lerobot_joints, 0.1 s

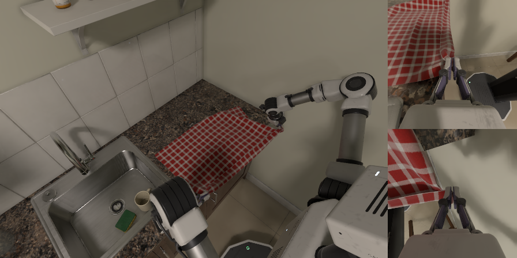R joints 152 53 111 -87 -74 42, 407 -584 992, -20 -45 -87, -12 -87 48, 3. L joints 123 -12 114 89 -74 8, 447 -11 974, -14 -91 -38, -99 16 -1, 3. Torso joints 675. Camera 232 248 1835, 46 -45 -76, -72 -69 -3
{"right_j1.pos": 152.3, "right_j2.pos": 53.5, "right_j3.pos": 111.2, "right_j4.pos": -86.9, "right_j5.pos": -74.3, "right_j6.pos": 41.8, "right_grip.pos": 3, "left_j1.pos": 123.1, "left_j2.pos": -12.3, "left_j3.pos": 114.4, "left_j4.pos": 89.2, "left_j5.pos": -74.3, "left_j6.pos": 8.0, "left_grip.pos": 3, "t1.pos": 674.7}

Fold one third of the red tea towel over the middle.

{"right_j1.pos": 151.9, "right_j2.pos": 56.0, "right_j3.pos": 112.7, "right_j4.pos": -88.9, "right_j5.pos": -75.7, "right_j6.pos": 43.2, "right_grip.pos": 6, "left_j1.pos": 121.3, "left_j2.pos": -12.6, "left_j3.pos": 115.5, "left_j4.pos": 89.6, "left_j5.pos": -74.2, "left_j6.pos": 5.1, "left_grip.pos": 0, "t1.pos": 674.8}
